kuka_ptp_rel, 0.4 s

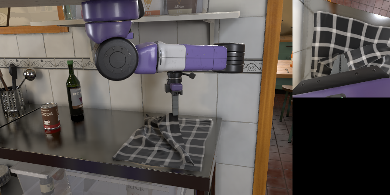R joints 12 84 -97 107 -96 87 -64, 684 289 961, -3 -4 -100, -35 -94 5, 2. Torso joints 479. Camera 55 -740 1416, 41 86 -30, 90 -44 -5

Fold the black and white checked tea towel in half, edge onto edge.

PTP_REL {A1 12.29, A2 -1.19, A3 2.04, A4 9.56, A5 -7.74, A6 -7.84, A7 4.27}
GRIP(4.5)
